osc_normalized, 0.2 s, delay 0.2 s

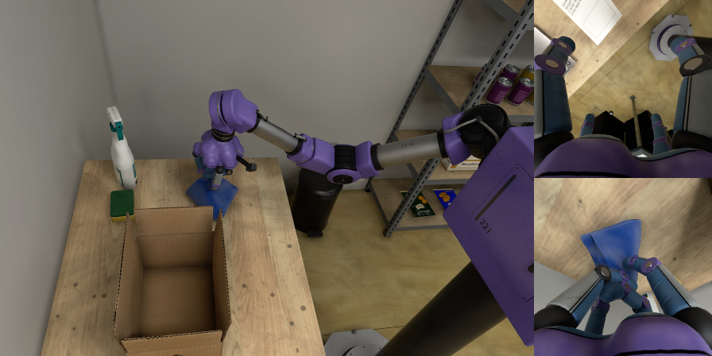R 670 -442 104, 12 -1 -99, 99 -5 12, 0, tips 0 21 147, 13 -1 180, 0 -23 108, -13 1 180. L 444 406 299, 0 0 -100, 0 -100 0, 195, tips 0 110 179, 110 0 179, 0 -110 179, -110 0 179. Camera 781 300 940, -24 -64 -73, -97 21 13

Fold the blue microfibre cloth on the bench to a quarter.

[-0.002, -0.004, -0.001, -0.003, 0.008, 0.010, 1.00, 0.000, 0.002, -0.008, 0.000, 0.000, 0.000, 0.000, 0.000, 0.000, 0.000, 0.000, 0.000, 0.000, 0.000, 0.000, 0.000, 0.000, 0.000, -1.00, 0.000, 0.000, 0.000, 0.000, 0.000, 0.000, 0.000, 0.000, 0.000, 0.000, 0.000, 0.000]
